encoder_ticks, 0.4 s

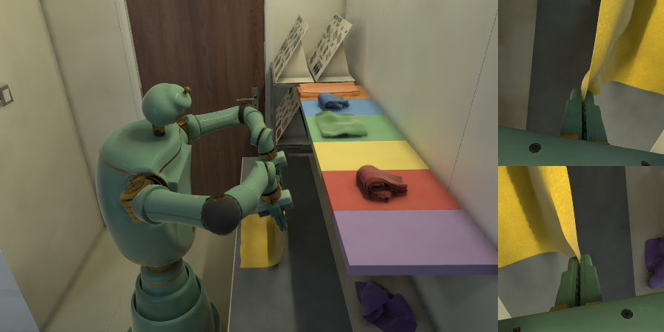R joints 118 39 -108 119 109 -89 16, 483 -150 1011, 31 0 -95, 95 0 31, 2. L joints 101 35 -88 116 111 -109 27, 482 115 1012, 31 0 -95, -95 0 -31, 2. Torso joints 303. Base. Camera 418 -1098 1767, -4 87 -49, 100 2 -3
3396,2495,821,3398,3291,1034,2233,2,3199,2444,1052,3372,3308,806,2351,2,303,0,0,2048

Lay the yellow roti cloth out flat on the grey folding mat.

3319,2464,823,3284,3261,1068,2149,3,3133,2415,1055,3264,3255,838,2259,2,303,0,0,2048
